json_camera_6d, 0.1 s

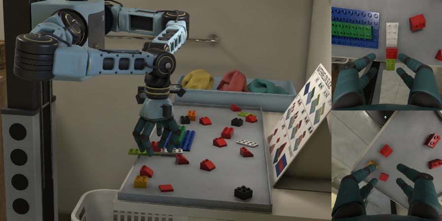R -25 95 1424, -3 96 26, 81 -13 57, 42, tips 18 -30 131, 19 29 131, -19 30 131, -19 -29 131. L -36 51 1638, -3 96 27, -5 27 -96, 46, tips 18 31 131, 19 -31 131, -19 -31 131, -19 31 131. Base. Camera 559, 3 -97 -26
{"right": {"position": [-0.025, 0.095, 1.424], "rotation": [-0.584, -0.230, 0.778, 0.811, -0.128, 0.571], "gripper": 0.042, "thumb": [0.018, -0.030, 0.131], "index": [0.019, 0.029, 0.131], "middle": [-0.019, 0.030, 0.131], "ring": [-0.019, -0.029, 0.131]}, "left": {"position": [-0.036, 0.051, 1.638], "rotation": [0.998, 0.044, -0.037, -0.047, 0.267, -0.962], "gripper": 0.046, "thumb": [0.018, 0.031, 0.131], "index": [0.019, -0.031, 0.131], "middle": [-0.019, -0.031, 0.131], "ring": [-0.019, 0.031, 0.131]}, "base": [0.000, 0.000, 0.000]}

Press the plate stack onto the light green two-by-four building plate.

{"right": {"position": [-0.024, 0.096, 1.420], "rotation": [-0.667, -0.215, 0.713, 0.744, -0.151, 0.651], "gripper": 0.042, "thumb": [0.018, -0.030, 0.131], "index": [0.019, 0.030, 0.131], "middle": [-0.019, 0.029, 0.131], "ring": [-0.019, -0.029, 0.131]}, "left": {"position": [-0.046, 0.071, 1.627], "rotation": [0.999, 0.038, -0.029, -0.038, 0.260, -0.965], "gripper": 0.046, "thumb": [0.018, 0.032, 0.131], "index": [0.019, -0.031, 0.131], "middle": [-0.019, -0.031, 0.131], "ring": [-0.019, 0.031, 0.131]}, "base": [0.000, 0.000, 0.000]}
